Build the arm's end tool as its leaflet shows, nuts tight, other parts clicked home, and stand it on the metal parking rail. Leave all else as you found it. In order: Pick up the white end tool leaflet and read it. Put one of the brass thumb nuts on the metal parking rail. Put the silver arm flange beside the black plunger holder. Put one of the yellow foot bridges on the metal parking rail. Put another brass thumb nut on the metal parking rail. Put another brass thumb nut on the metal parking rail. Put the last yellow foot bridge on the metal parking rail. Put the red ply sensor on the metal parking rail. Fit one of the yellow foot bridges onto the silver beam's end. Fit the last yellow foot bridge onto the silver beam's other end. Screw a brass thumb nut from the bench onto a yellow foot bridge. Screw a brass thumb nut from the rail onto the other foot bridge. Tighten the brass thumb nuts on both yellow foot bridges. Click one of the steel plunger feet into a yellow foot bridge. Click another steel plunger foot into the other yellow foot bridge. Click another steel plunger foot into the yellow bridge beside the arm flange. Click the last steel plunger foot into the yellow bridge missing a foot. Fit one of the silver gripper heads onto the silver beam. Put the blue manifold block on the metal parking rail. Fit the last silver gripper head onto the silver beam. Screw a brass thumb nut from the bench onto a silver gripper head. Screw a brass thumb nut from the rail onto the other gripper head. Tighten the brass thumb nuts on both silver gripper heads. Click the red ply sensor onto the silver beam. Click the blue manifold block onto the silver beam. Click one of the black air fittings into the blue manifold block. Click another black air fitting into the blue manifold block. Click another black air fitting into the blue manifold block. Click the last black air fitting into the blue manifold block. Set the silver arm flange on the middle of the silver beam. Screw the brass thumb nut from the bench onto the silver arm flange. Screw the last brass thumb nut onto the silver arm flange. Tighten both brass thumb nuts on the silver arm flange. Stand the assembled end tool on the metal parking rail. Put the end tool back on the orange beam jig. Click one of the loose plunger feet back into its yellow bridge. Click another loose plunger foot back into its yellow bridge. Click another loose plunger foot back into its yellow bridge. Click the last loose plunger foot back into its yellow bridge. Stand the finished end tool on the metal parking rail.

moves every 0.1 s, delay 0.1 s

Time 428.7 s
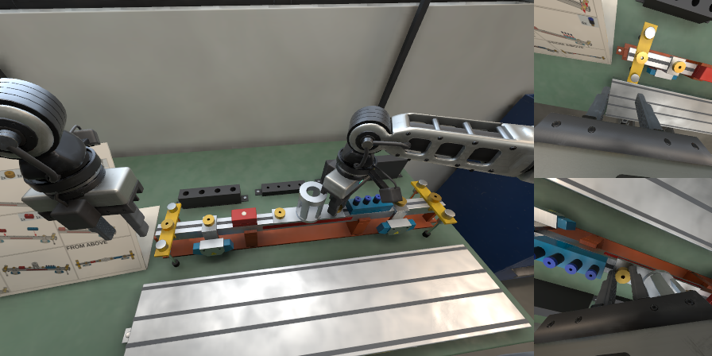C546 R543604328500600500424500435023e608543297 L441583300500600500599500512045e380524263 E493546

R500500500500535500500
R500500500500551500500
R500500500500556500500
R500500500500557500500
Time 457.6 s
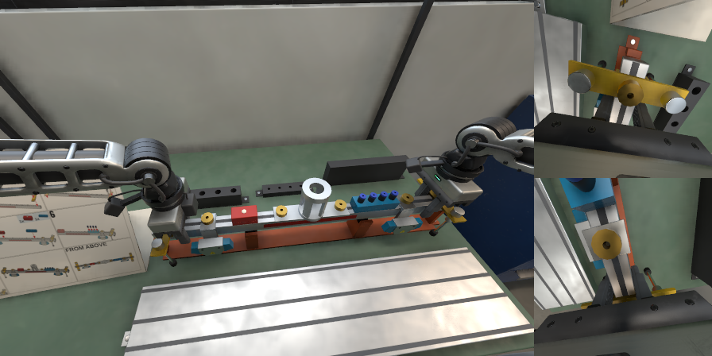C546 R598610332500600500488500599030e627540267 L455610315500600500488500599030e394535283 E493546

L500497499
hold
R501496499
R501495499 L500495499
R501495500
L500496500
R501497500 L500498500
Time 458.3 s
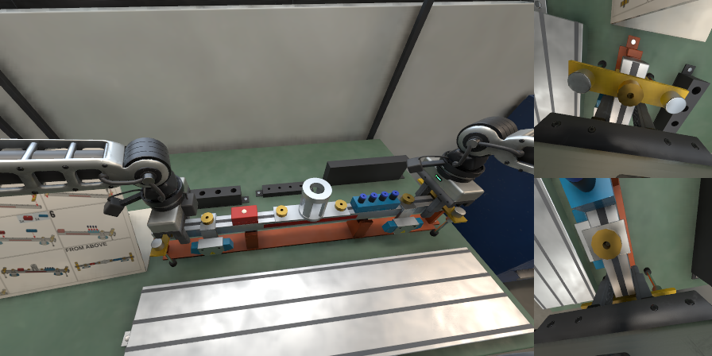C546 R599610332500600500488500599030e627540267 L455610315500600500488500599030e394534283 E493546

hold
hold
R500497499
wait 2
R500495500 L499496499
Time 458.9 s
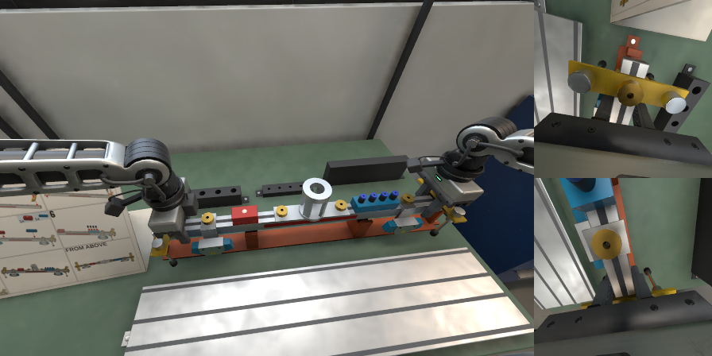C546 R599610332500600500488500599030e627540267 L455610315500600500488500599030e394535283 E493546

L499495500
L499496500
R500497500
L499498499
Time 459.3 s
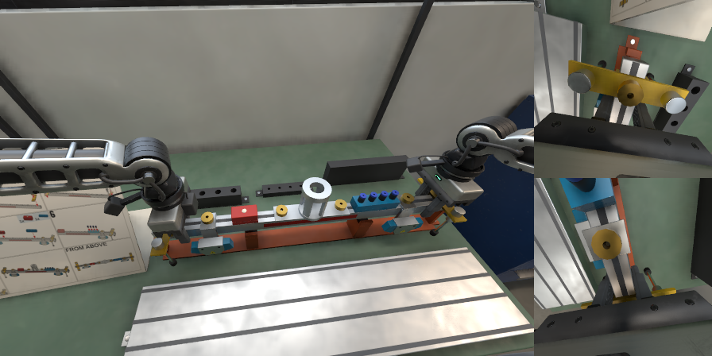C546 R599610332500600500488500599030e627540267 L455610315500600500488500599030e394534283 E493546

hold
hold
hold
R501498499 L500498499
R501500499 L500500499
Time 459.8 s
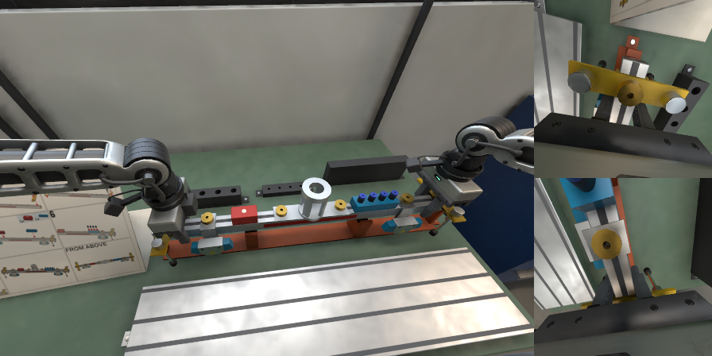C546 R598610332500600500488500599030e627540267 L455611315500600500488500599030e394535283 E493546

R501500499 L499500499
R500500500 L499500499
R500500500 L499500499
L500501499
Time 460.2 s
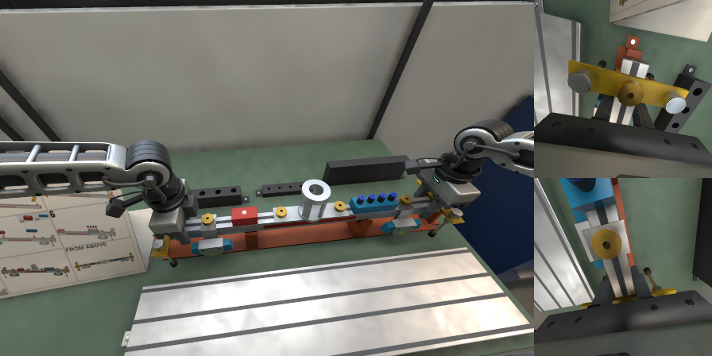C546 R598612332500600500488500599030e627540268 L455612315499600500488500599030e394535283 E493546

R501498499
hold
hold
hold
R500498500 L499499499
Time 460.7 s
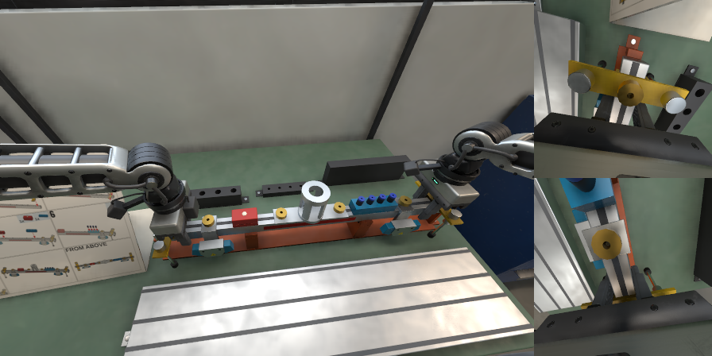C546 R598613332500600500488500599030e627541268 L455613315500600500488500599030e394536283 E493546

R500501500 L499501499
R501502499 L499503499
R501501499 L500502500
hold
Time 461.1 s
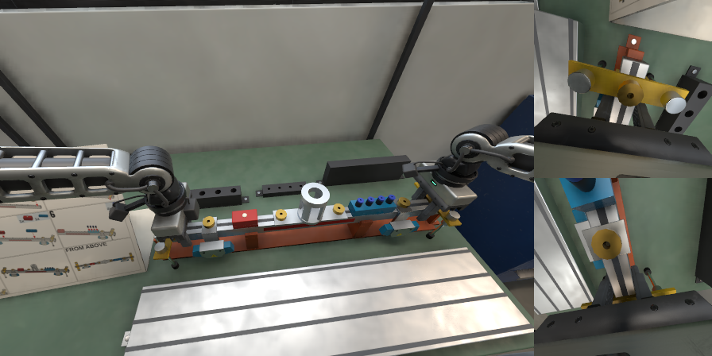C546 R598614332500600500488500599030e626541268 L455615315500600500488500599030e394536283 E493546

R500498500 L499498499
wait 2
R501497499
hold
R501500499500500500514 L500500499500500500514
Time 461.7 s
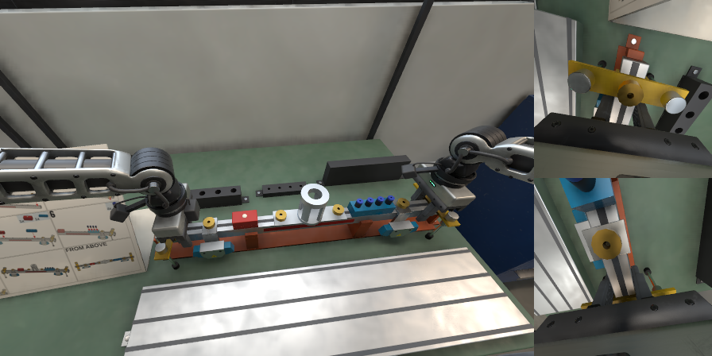C546 R598615332500600500488500599030e626541268 L455615315500600500488500599030e394537283 E493546

hold
hold
hold
R499500499 L500500499
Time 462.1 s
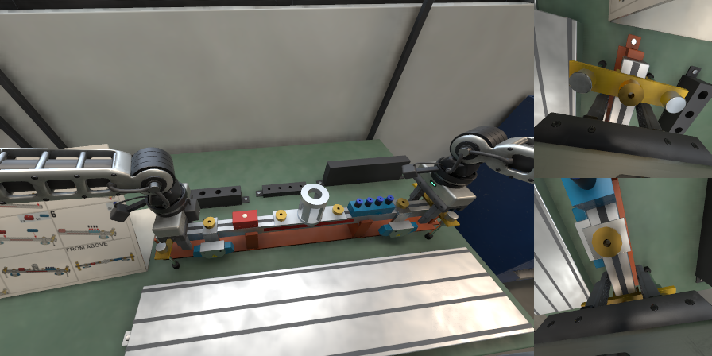C546 R599615333500600501488500599044e626541268 L455615315499600500488499599044e394537284 E493546

R499495499 L500496499
R500489500 L500489500
R500480500 L500480500
R500471500 L500471500
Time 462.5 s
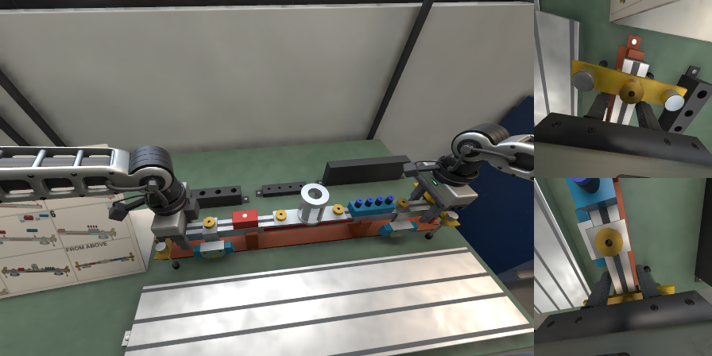C546 R599613333500600500488500599044e627541268 L455613315500600500488500599044e394536284 E493546

R500462500 L500462500
R500456500500501500526 L500455500500499500526e497476496
R500454500500505500500 L500453500500495500500
R500456500500512500500 L500456500500489500500
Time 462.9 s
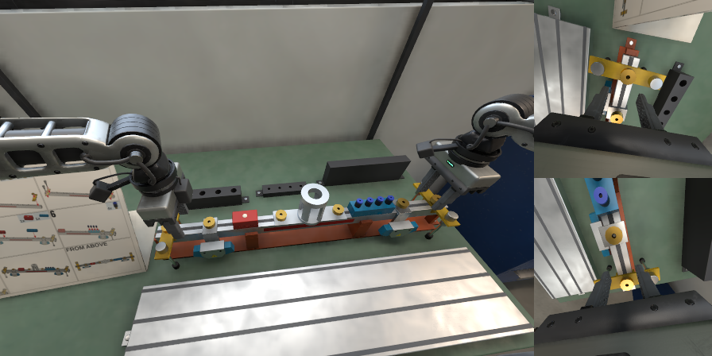C546 R599598333500600501489500599044e628537266 L455598315500600500487500599065e392529282 E493546

R500465500499521500500 L499465501499479500500
R500475502499530500500 L499475502499470500500
R502484505500536500500 L497484504500464500500
R504491508500538500500 L495491507500462500500e500492498
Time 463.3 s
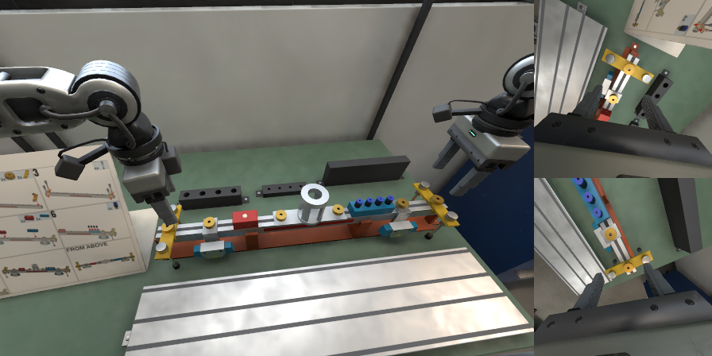C546 R599582333500600500518500598070e627536267 L455582315500600500459500591070e392522280 E493546

R505495512500539500500 L492496510500461500500
R506499515500539500500 L490498513500461500500
R507500516500539500500 L489499514500461500500
R508500515500539500500 L489500513500461500500
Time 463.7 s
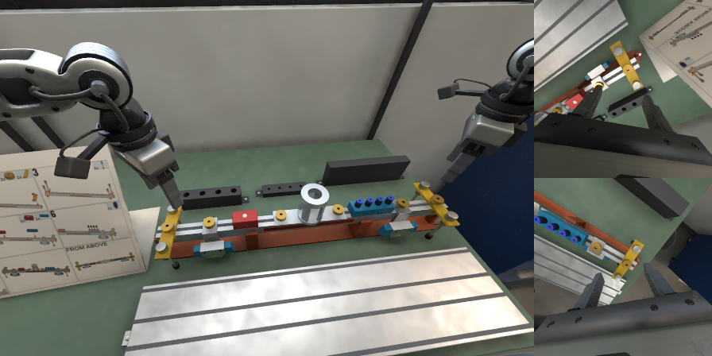C546 R601580337500600500569500573070e626537271 L451580319500600500416500555070e392520280 E493546

R508500514500537500500 L490501512500463500500
R506500514500533500500 L490500511500466500500
R504500511500525499500 L493500509500475501500e501496500
R503500506500516499500e498498505 L495500506500484501500
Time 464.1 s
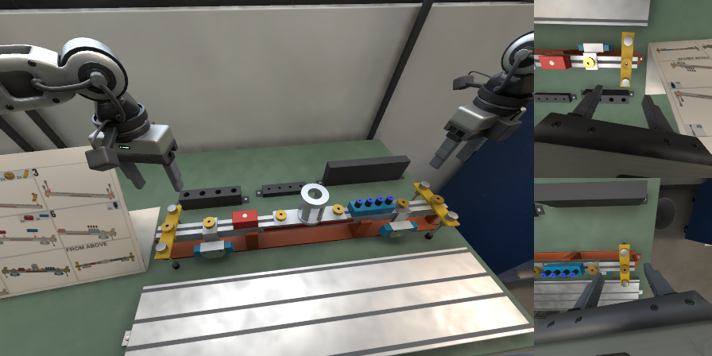C546 R604580344500600500596501527070e624539276 L447580325500600500400500503070e391520279 E493546

R502500503501508500500 L498499503500492500500
hold
R500500500500500500500
hold
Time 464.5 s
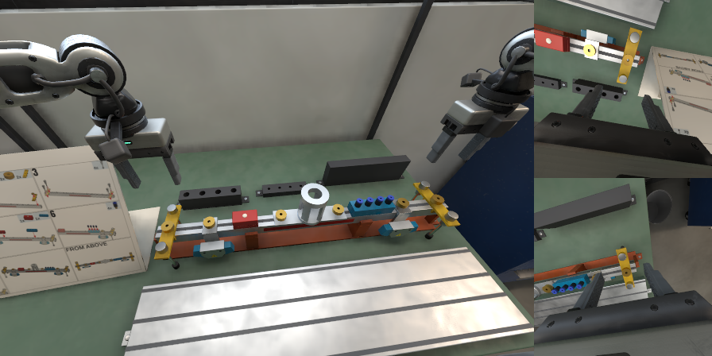C546 R605579346500600500599500511070e623538277 L446579326500600500401500487070e392519279 E493546

hold
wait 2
L501501500
R500501500
hold
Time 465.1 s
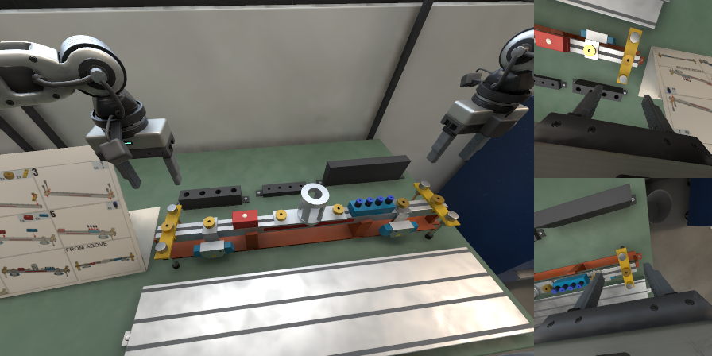C546 R605579346500600500599500512070e623538277 L446580326500600500401500488070e392519279 E493546

hold
hold
R500492500500500500468 L500507500500500500468
R500484499 L500515500
R500475494 L500524500
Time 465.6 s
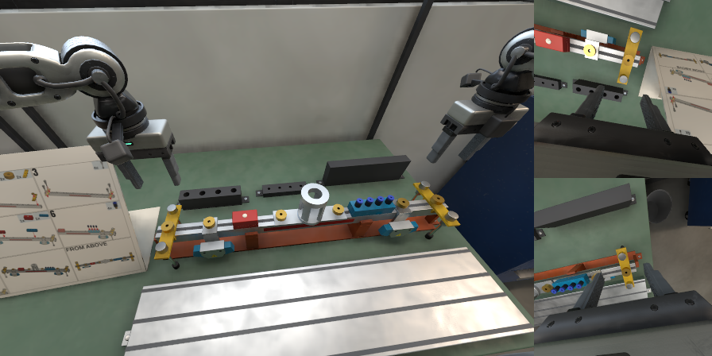C546 R605578345500600500599500512058e623538277 L446581326500600500401500488049e392519280 E493546

R501470486 L500529500
R503475473 L500527499
R505486461 L500519499
R506500456 L500509499
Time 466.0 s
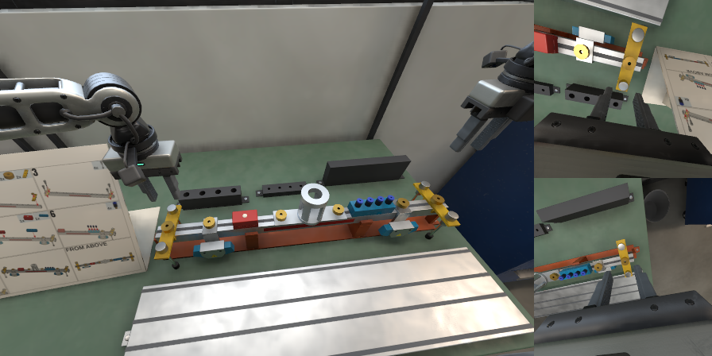C546 R605568339500600500599500512038e625535273 L446592326500600499401500488038e392524281 E493546

R505513459
R503529471 L500500500
R502542484
R501548493
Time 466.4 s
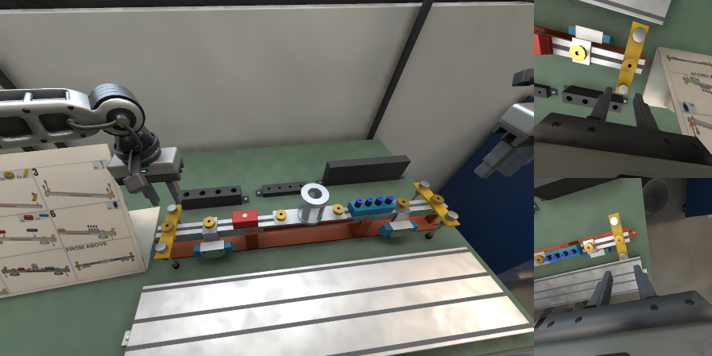C546 R607573323500600500599499512038e630530256 L446594326500600500401500488038e392525281 E493546

R501547498
R500536500
R500523500
R500511500
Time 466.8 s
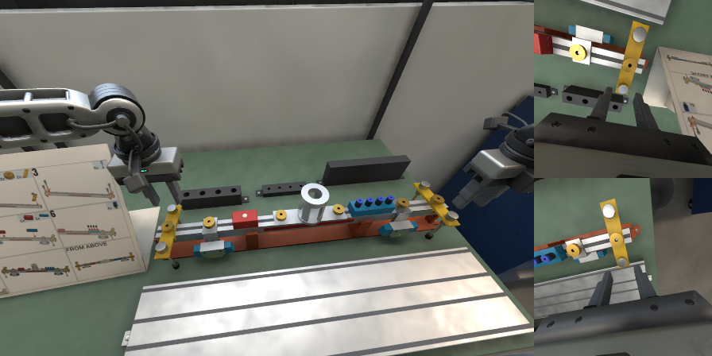C546 R608591321500600500599500512038e630530253 L446594326500600500401500488038e392525281 E493546

hold
hold
hold
R500503500 L500504500
R500507500 L499508500
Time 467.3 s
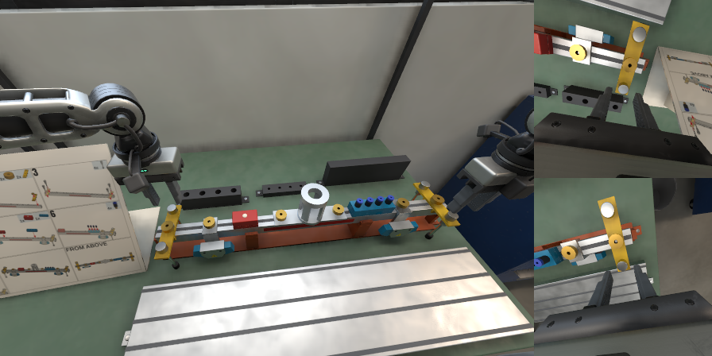C546 R608594321500600500599500512038e630530254 L446594326500600500401500488038e392525281 E493546

R499513501 L499513500
R499517501 L499517500
R499517501 L499517500
R499513500 L499513500
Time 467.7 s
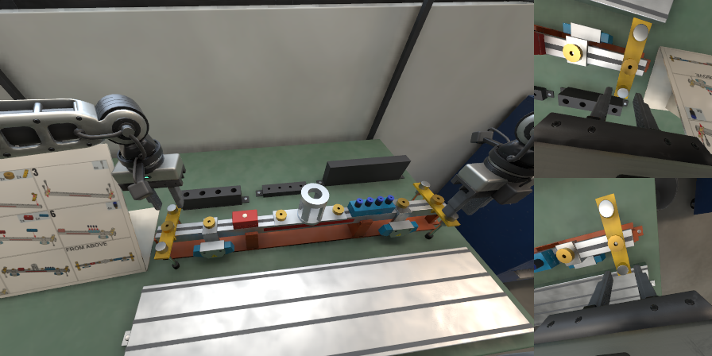C546 R607599322500600500599500512038e630531255 L446599326500600499401500488038e392528281 E493546

R500508500 L500508500
R500504500 L500504500
L500502500
hold
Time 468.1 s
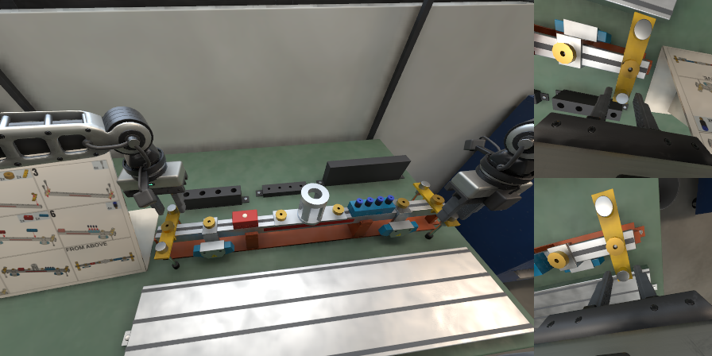C546 R607603322500600500599500512038e630532255 L445603326500600500401500488038e392530282 E493546

R500500500
R500500500500500500462 L500500500500500500462
hold
hold
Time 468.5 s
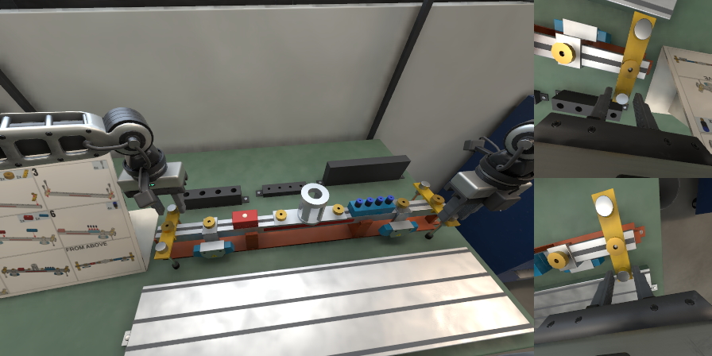C546 R607603322500600500599500512032e630532255 L445603326500600500401500488038e392530282 E493546

R500500500 L500500500
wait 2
R500500500500500501500 L500499500500500501500
R500499500 L500499500500500502500
R500496500500500501500 L500496500
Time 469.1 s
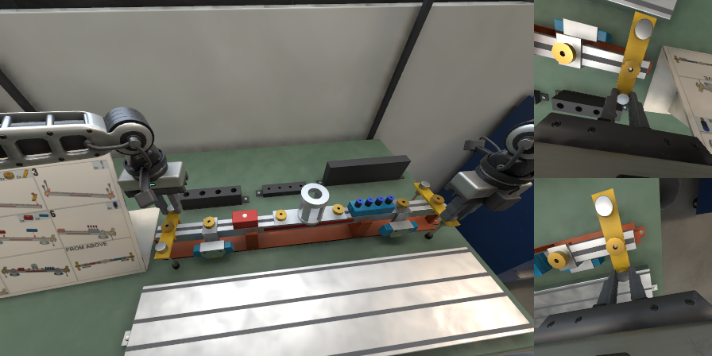C546 R607603322499600500599501512019e630531255 L446603326499600500401499488019e392530282 E493546

R500494500 L500494500
R500493500 L500493500500500499500
R500493500500500499500 L500493500500500498500
hold
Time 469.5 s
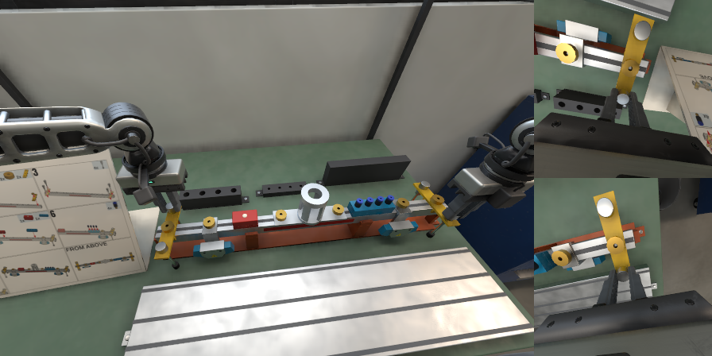C546 R607601322499600500599501512019e630531255 L446601326499600500401499488019e392529282 E493546

R500500500500500499500 L500500500
R500505500 L500505500
R499508500 L500508500
R500509500 L500509500
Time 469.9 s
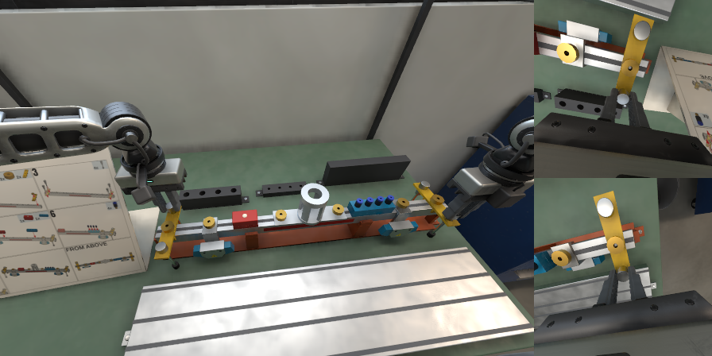C546 R607602322500600500599500512019e630531255 L445602326500600499401500488019e392529281 E493546

R500508500 L500508500e502500502
R500506500 L500506500
R500505500
L499504500
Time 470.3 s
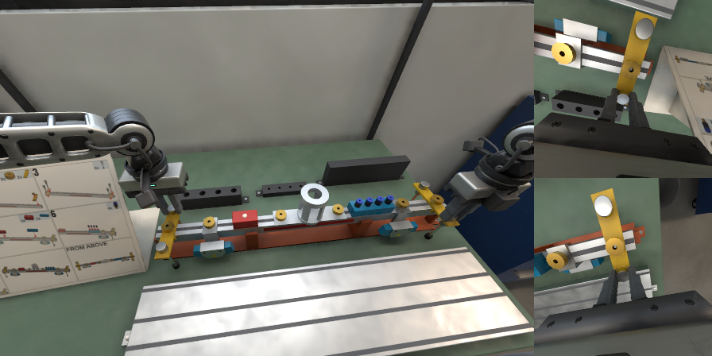C546 R607604322500600500599500512019e630532256 L446604326500600500401500488019e393529282 E493546

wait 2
R500503500 L499503500
R500502500 L499501500
R500500500 L499500500
R500498500 L499498500
L499497500
R500497500
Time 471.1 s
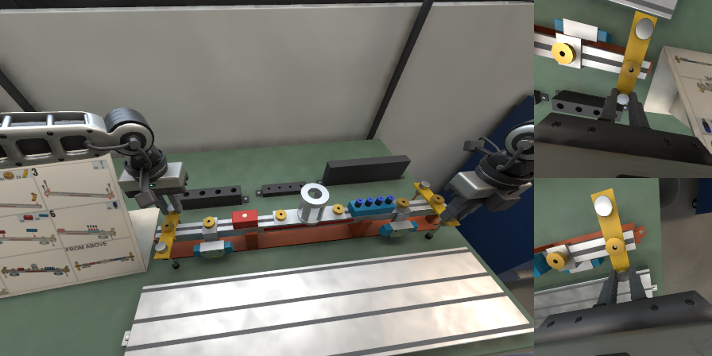C546 R607603322500600500599500512019e630532255 L446604326500600500401500488019e392529282 E493546

hold
hold
R500497500500500500515 L500497500501500500514
R500497500500500500514
hold
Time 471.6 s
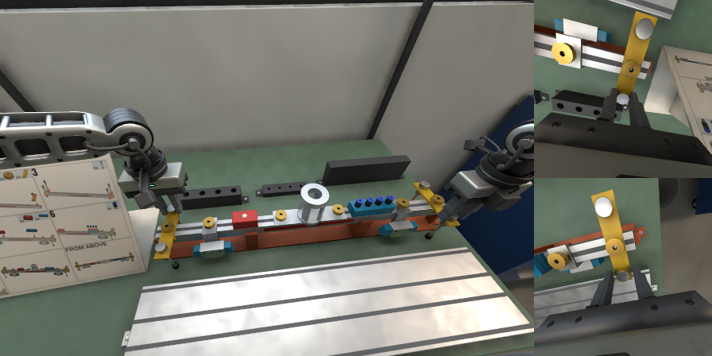C546 R607603322500600500599500512034e630532255 L446603326500600500401500488033e392529282 E493546

hold
R500500500 L500499500
R500496499 L500495500
R499490501 L500490498
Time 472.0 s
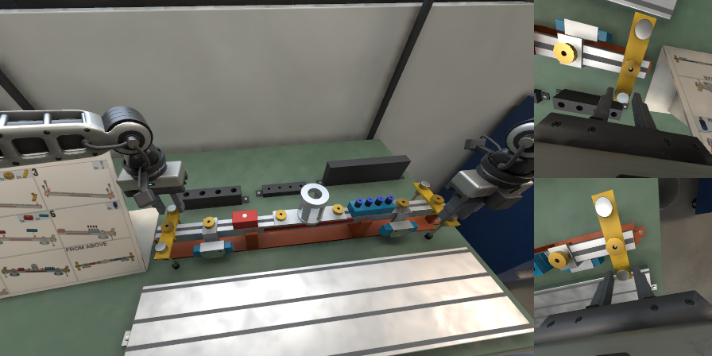C546 R607602322500600500599500512033e630531255 L446603326500600500401500488033e392529282 E493546

R499484504 L500485495
R498483513 L502483487
R498486526 L504486475
R496491537500500500505 L505491463499500500505
